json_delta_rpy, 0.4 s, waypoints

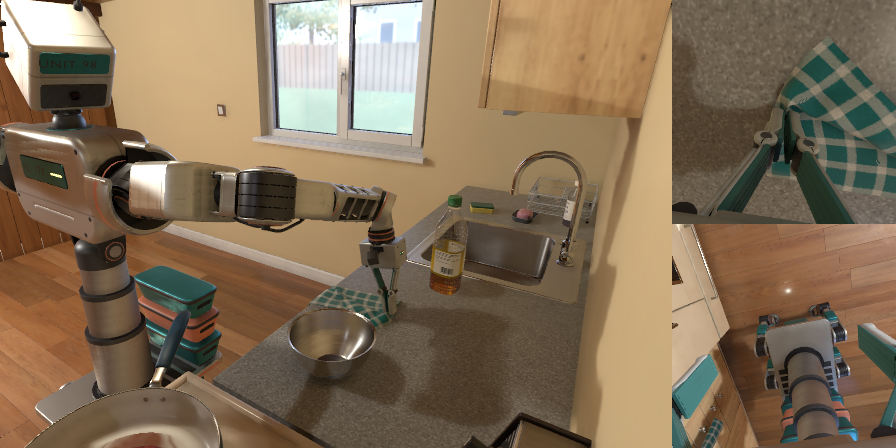R 418 18 1143, 0 0 -100, 0 -100 0, 144. L -265 751 941, 0 18 -98, 0 -98 -18, 2. Camera 565 1110 1499, -79 -50 -35, -54 84 1

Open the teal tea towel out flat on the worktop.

{"right": {"position": {"x": -0.1, "y": 0.1, "z": -0.1}}, "left": {"position": {"x": -26.9, "y": 143.8, "z": -2.9}, "rotation": {"roll": 22.6, "pitch": 0.0, "yaw": 0.1}}}
